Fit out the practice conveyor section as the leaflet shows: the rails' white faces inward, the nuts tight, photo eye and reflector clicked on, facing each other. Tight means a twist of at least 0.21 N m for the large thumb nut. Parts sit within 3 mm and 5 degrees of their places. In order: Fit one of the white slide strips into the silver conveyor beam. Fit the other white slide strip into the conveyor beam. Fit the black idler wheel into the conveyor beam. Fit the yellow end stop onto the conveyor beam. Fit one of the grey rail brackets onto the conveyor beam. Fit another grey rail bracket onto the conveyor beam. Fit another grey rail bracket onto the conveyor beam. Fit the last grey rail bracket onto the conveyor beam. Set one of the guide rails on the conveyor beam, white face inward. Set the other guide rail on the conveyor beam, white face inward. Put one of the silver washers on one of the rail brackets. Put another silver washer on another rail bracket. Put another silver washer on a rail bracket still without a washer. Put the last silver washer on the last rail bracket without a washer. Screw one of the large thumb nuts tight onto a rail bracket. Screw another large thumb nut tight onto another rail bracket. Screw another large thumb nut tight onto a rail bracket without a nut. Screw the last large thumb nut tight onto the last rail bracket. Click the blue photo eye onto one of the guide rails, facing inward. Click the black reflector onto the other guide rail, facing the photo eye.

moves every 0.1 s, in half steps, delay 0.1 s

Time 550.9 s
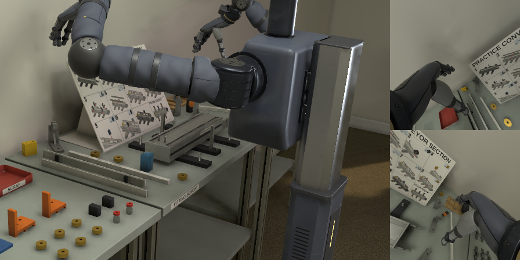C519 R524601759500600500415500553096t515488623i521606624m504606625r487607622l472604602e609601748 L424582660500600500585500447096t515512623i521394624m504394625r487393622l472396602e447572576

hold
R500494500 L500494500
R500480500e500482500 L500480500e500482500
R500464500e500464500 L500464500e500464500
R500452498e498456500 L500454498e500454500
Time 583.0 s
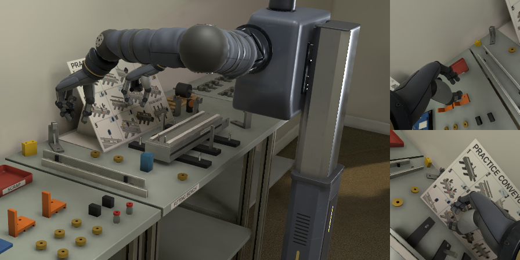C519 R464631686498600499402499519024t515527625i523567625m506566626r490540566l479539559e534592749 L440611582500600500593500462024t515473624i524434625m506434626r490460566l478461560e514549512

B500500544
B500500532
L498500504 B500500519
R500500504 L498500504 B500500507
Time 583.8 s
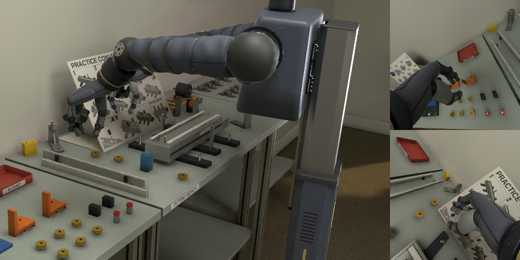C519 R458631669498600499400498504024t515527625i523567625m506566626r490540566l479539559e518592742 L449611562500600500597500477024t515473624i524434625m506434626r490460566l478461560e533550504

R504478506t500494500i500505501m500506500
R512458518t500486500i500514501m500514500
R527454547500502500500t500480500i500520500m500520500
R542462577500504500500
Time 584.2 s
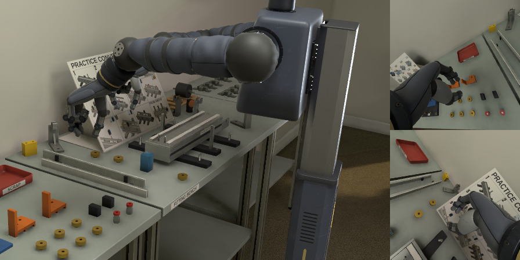C519 R459627670498600498400498504036t515522625i523572626m506572626r490540566l479539559e518589744 L449612562500600500597500477024t515473624i524434625m506434626r490460566l478461560e533550504

R554476597500506500500m500508499e578480576
R560492603500508498500e594482578
R562504605500508498500e607488568
R562512603500508498500e619484565
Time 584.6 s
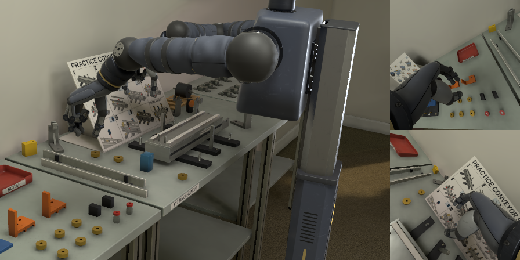C519 R470621689498600499400498509066t515506625i523587625m506587625r490540566l479539559e534585759 L449611562500600500597500477024t515473624i524434625m506434626r490460566l478461560e533550504

R560514603500510498500
R558512605500510500500
R554512609500510500500
R550514611502510498500
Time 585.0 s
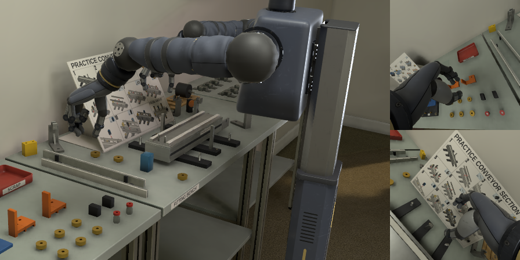C519 R483624712498600498401499515066t515506625i523588625m506587625r490540566l479539559e561582771 L449611562500600500597500477024t515473624i524434625m506434626r490460566l478461560e533550504

R544512611502512498500
R538512613500512500500
R533512615500510500500
R531512617500510498500
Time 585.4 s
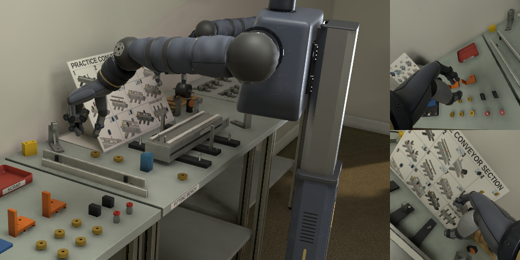C519 R493627737499600499403499524066t515506625i523588625m507587625r490540566l479539559e587574773 L449611562500600500597500477024t515473624i524434625m506434626r490460566l478461560e533550504

R525512619500512498500
R521512618500512500500
R517512618500512500500
R513512620502512500500
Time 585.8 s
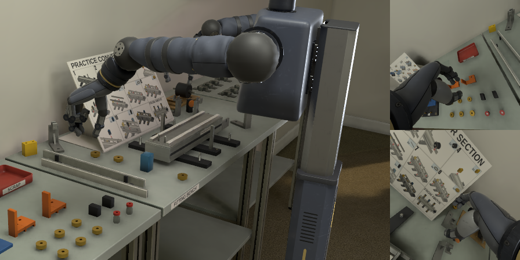C519 R499629762499600499405500531066t515506625i523588625m507587625r490540566l479539559e600568771 L449611562500600500597500477024t515473624i524434625m506434626r490460566l478461560e533550504

R511512620502510500500
R509512620500510500500
R507510620500510500500
R505512620502508500500
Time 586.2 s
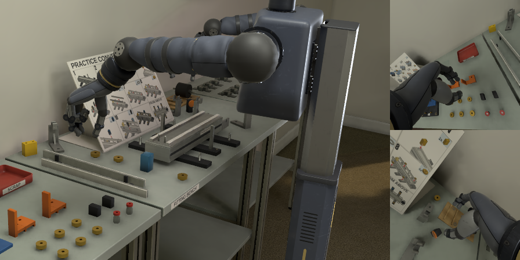C519 R501632789500600499408500539066t515506625i523588625m506587625r490540566l479539559e602567770 L449611562500600500597500477024t515473624i524434625m506434626r490460566l478461560e533550504

R507516618502508500500
R507520614502508500500
R506524602502506500500
R504530584502504500500e456518509
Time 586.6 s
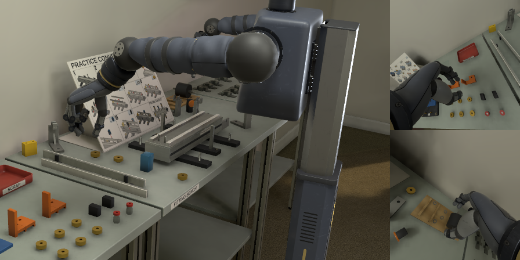C519 R503635814500600499410500544066t515506625i523588625m507587625r490540566l479539559e596571772 L449611562500600500597500477024t515473624i524434625m506434626r490460566l478461560e533550504

R503534554
R501530528
R502522508
hold
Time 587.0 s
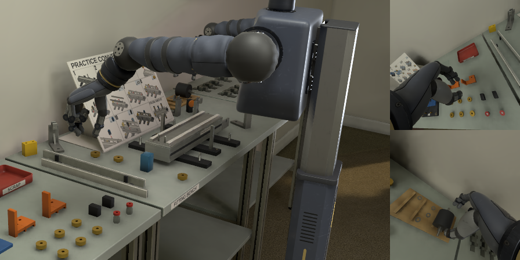C519 R504642827500600499411500546066t515506625i523588625m506587625r490540566l479539559e588574773 L449611562500600500597500477024t515473624i524434625m506434626r490460566l478461560e533550504

hold
hold
R500516500
R500532500
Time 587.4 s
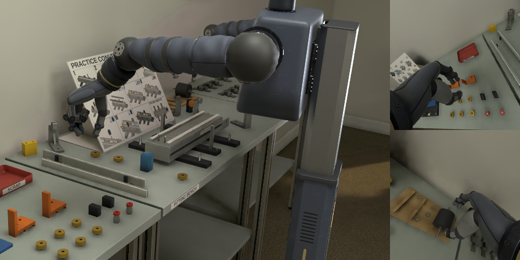C519 R503643828500600500411500546066t515506625i523588625m507587625r490540566l479539559e588575773 L449611562500600500597500477024t515473624i524434625m506434626r490460566l478461560e533550504

R500534500
R500526500498502500500
R500516500
R500508500t500503500i500496500m500496500
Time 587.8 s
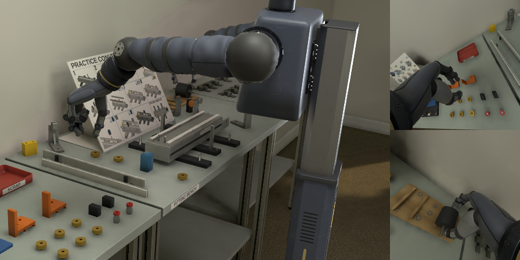C519 R503649828500600499411500546066t515506625i523588625m507587625r490540566l479539559e586577773 L449611562500600500597500477024t515473624i524434625m506434626r490460566l478461560e533550504

R500504500t500504500i500495500m500495500
R500504500t500504500i500495500m500495500
R500504500t500504500i500495500m500495500
Rt500504500i500495500m500495500
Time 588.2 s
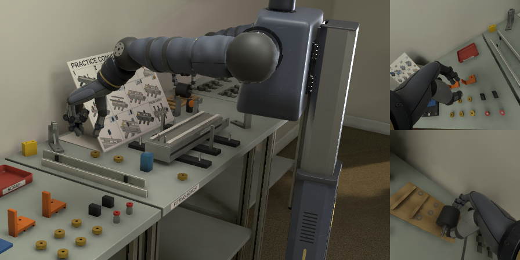C519 R503651828500600499412500547059t515509625i523583625m506583625r490540566l479539559e586578773 L449611562500600500597500477024t515473624i524434625m506434626r490460566l478461560e533550504

Ri500495500m500495500
Rt500504500i500495500m500495500
Rt500504500i500495500m500495500
Rt500504500i500495500m500501500
